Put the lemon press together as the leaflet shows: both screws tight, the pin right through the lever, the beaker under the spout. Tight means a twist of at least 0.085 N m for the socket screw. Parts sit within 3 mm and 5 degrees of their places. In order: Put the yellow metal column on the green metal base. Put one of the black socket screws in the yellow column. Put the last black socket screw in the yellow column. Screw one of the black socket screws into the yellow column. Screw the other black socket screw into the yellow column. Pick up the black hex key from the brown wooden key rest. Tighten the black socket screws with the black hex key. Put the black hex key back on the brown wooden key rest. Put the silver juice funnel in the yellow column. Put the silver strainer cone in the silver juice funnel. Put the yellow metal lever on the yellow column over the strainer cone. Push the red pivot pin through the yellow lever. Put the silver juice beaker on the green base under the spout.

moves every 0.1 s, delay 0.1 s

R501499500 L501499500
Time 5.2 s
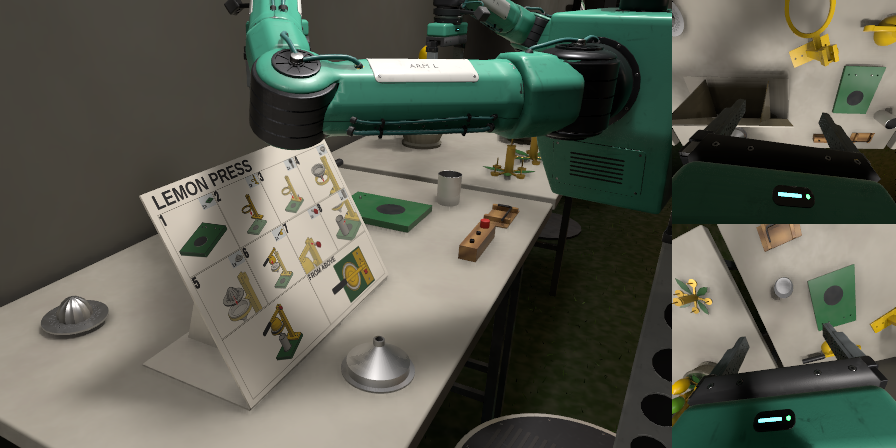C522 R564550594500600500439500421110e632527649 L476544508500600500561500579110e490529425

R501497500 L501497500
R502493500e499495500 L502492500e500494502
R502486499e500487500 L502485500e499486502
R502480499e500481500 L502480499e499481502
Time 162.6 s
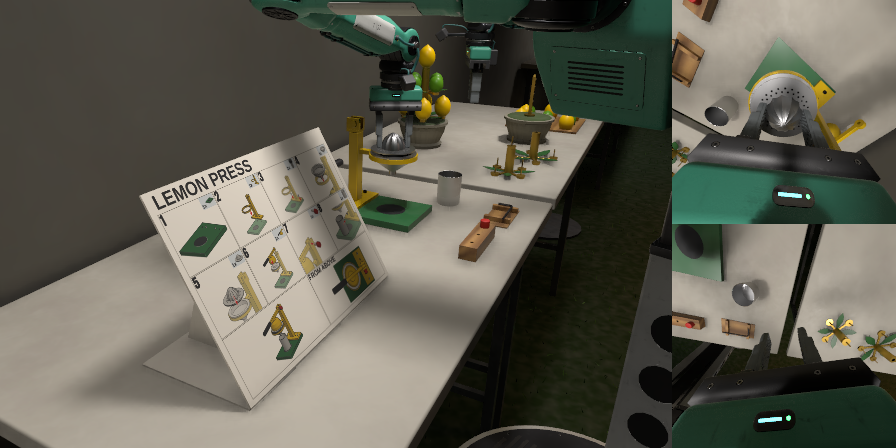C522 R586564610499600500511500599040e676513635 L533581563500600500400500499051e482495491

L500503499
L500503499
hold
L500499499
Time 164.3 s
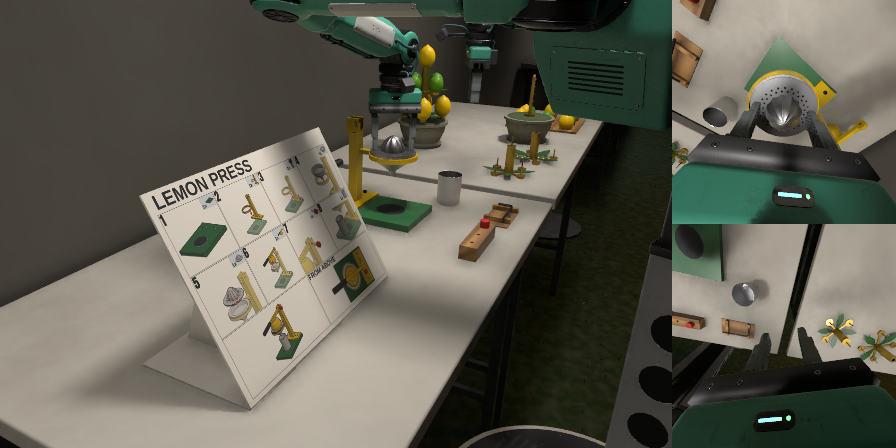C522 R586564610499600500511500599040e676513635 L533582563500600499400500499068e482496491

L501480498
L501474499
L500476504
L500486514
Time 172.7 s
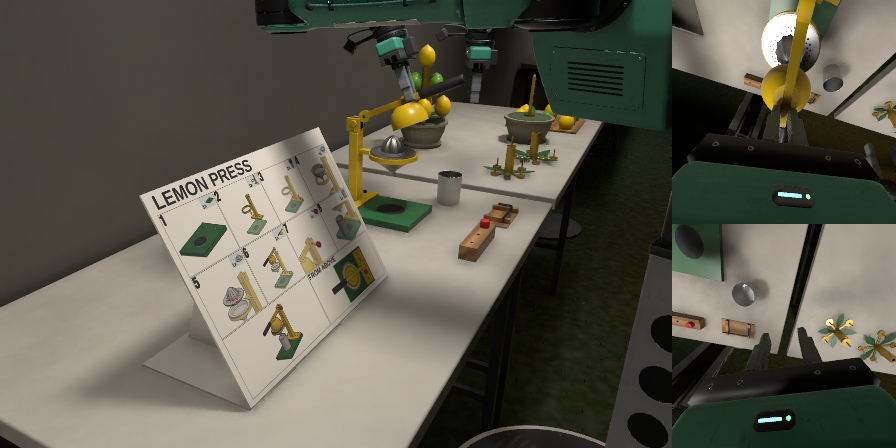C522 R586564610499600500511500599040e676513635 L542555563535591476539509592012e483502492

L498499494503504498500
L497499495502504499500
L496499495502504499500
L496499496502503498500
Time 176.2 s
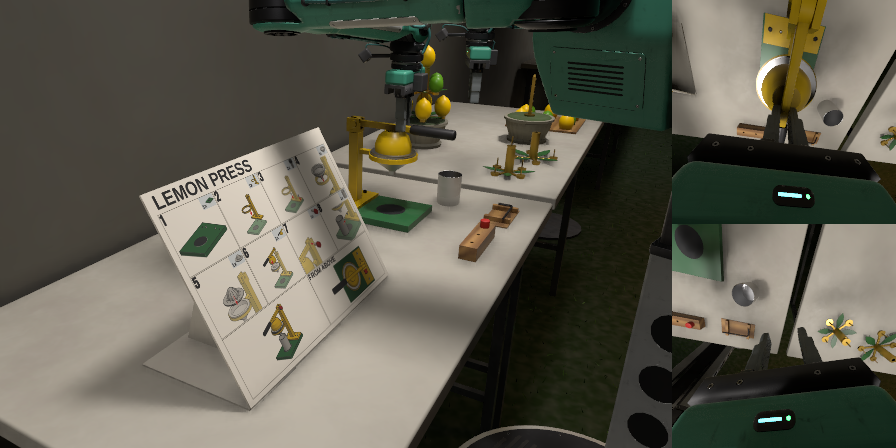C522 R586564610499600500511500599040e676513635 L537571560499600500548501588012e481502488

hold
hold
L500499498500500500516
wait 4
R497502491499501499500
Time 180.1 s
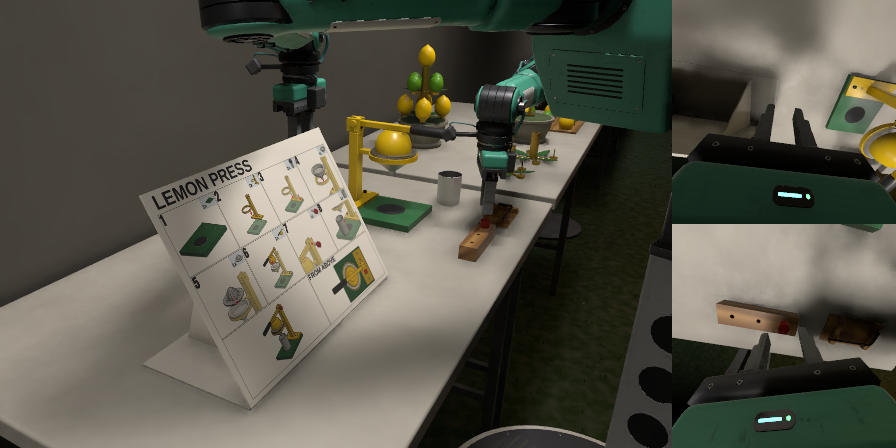C522 R580605530500600500513500599042e625552611 L485571514500600500548500588028e477499422

R502515500
R503516500
R502513500
R502509499
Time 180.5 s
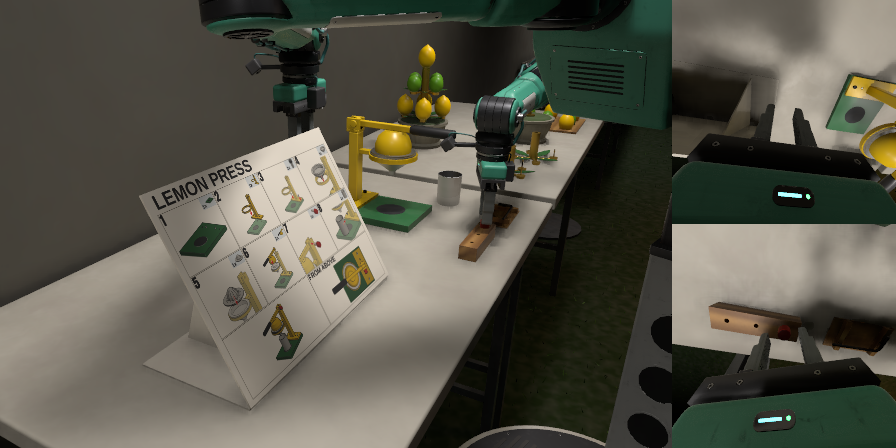C522 R580612530500600500513500599042e627553610 L485571514500600500548500588028e477498423

R501504499
R501501500
hold
R502499500500500500466
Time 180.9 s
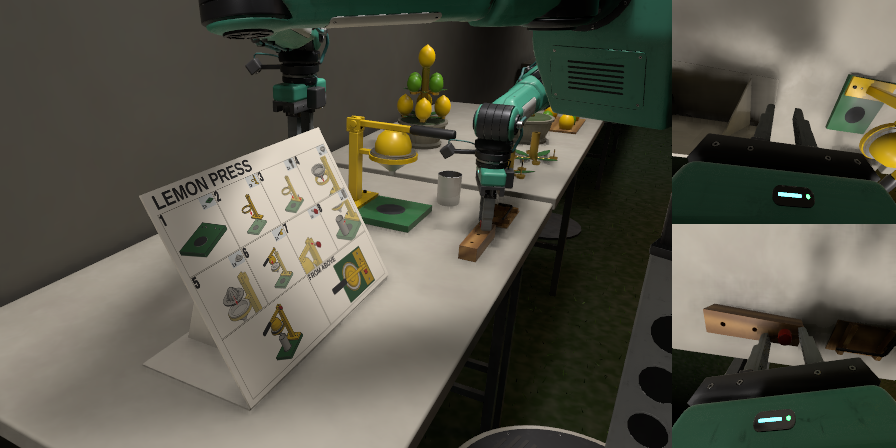C522 R580614530500600500513500599042e628554609 L485571514500600500548500588028e477498423

hold
hold
R501500500
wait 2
R501490500
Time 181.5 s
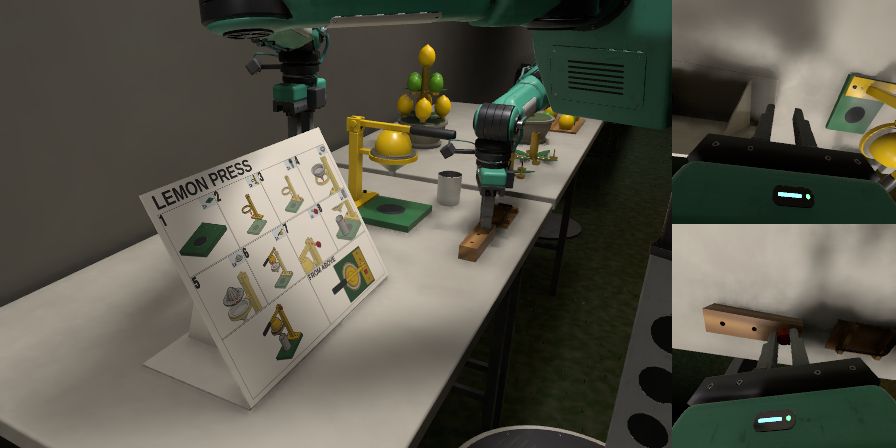C522 R580614530500600500513500599018e628554609 L485571514500600500548500588028e477498423

R501479500
R501472501
R501469503
R500461511497499500500
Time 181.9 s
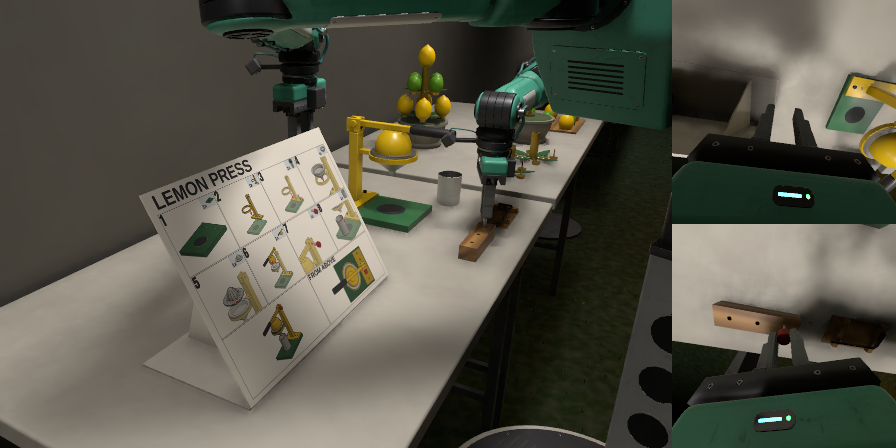C522 R580607530500600500513500599018e626552611 L485571514500600500548500588028e477498423

R497455521493499501500
R495456530488499503500
R493458537483500505500
R491463542480500506500
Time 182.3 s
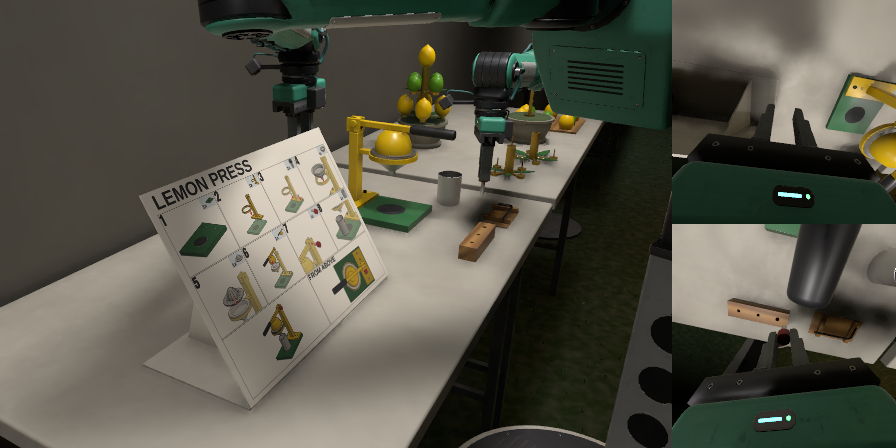C522 R578588539498599490512510599018e633542620 L485571514500600500548500588028e477498423

R488466546478501507500
R485471548477502508500
R482475550476502509500
R479480551476503510500
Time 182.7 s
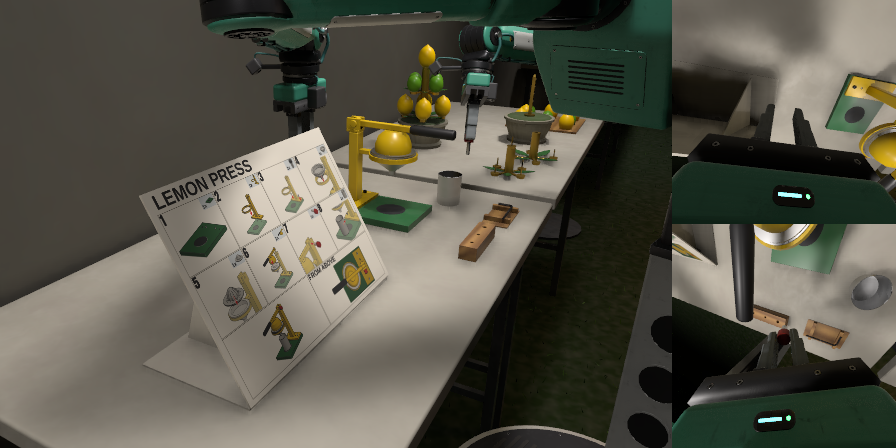C522 R573573558488590459510543590018e658533629 L485571514500600500548500588028e477498422

R475484552475504511500
R470488552474505512500
R466491549473505513500
R462495543471506516500
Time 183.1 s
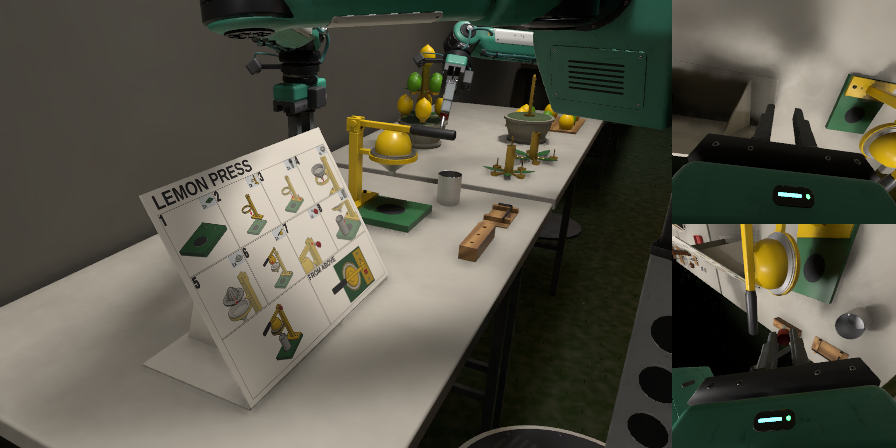C522 R561566581473565429505574567018e668536628 L485571514500600500548500588028e477498422

R458499537470506517500
R455503527471506517500
R453506514475505516500
R455511499483504512500
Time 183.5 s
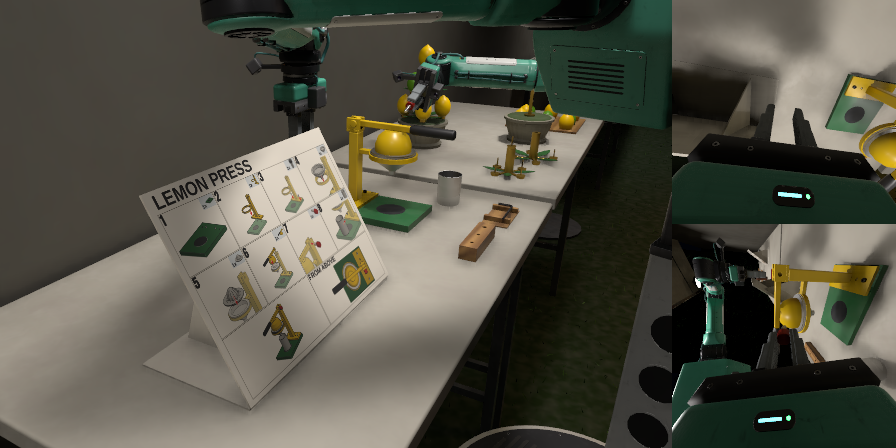C522 R543565598456520413488595528018e657550620 L485571514500600500548500588028e477498422

R460512486491502506500
R468508475497501502500
R476504469
R484501473
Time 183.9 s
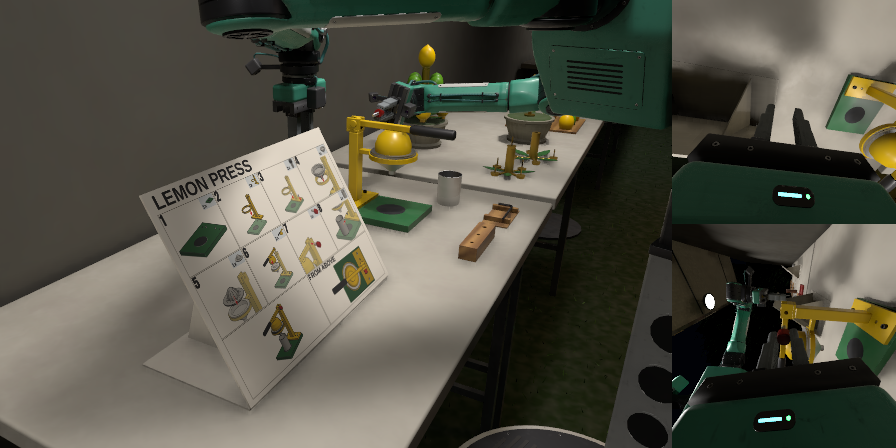C522 R524569592452500412477597512018e638559610 L485571514500600500548500588028e477498422

R490499480
R496499490
hold
hold
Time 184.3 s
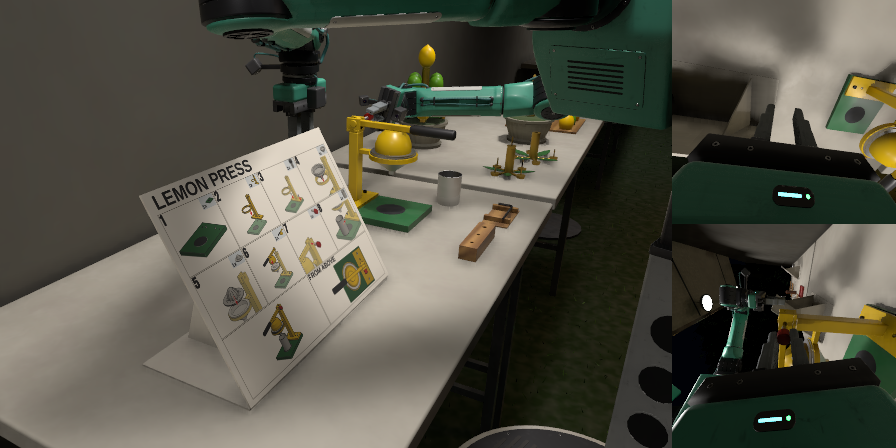C522 R519569586451500413478597513018e636560608 L485571514500600500548500588028e477498422

R502500499
R500501499
R499502498
R499501497
R499500496
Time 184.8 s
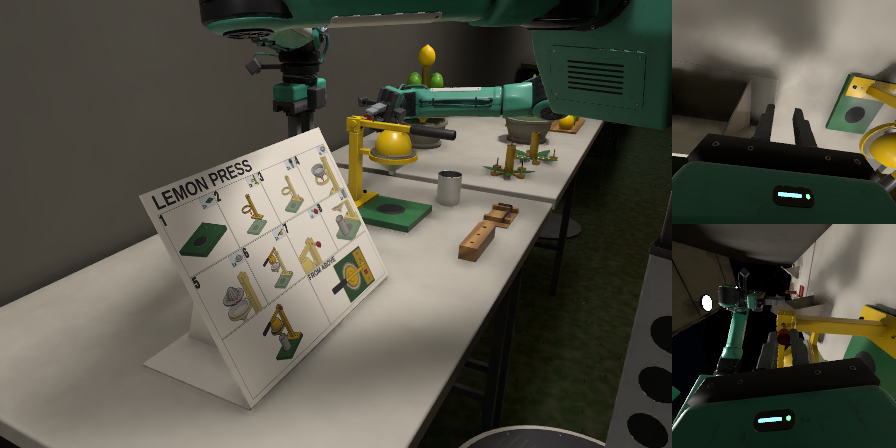C522 R519570585452500412478597512018e635560608 L485571514500600500548500588028e477498422

R499499496
R499499495
R498499494
R501499499
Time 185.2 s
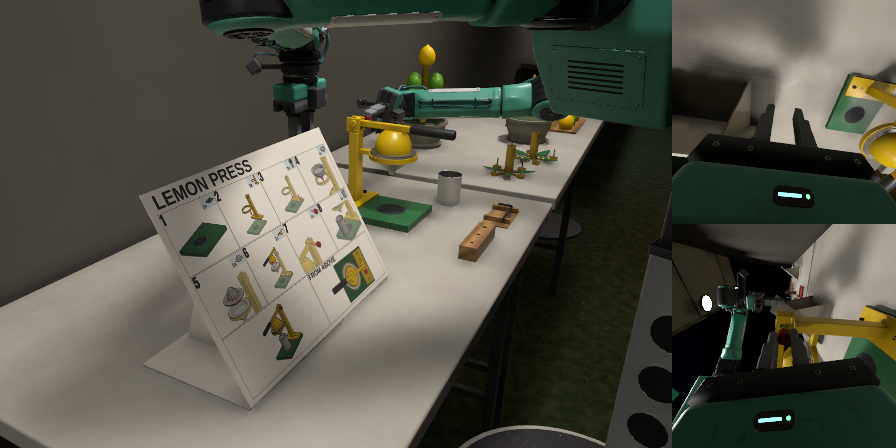C522 R518570584451500413478597512018e634560607 L485571514500600500548500588028e477498422

hold
hold
hold
hold
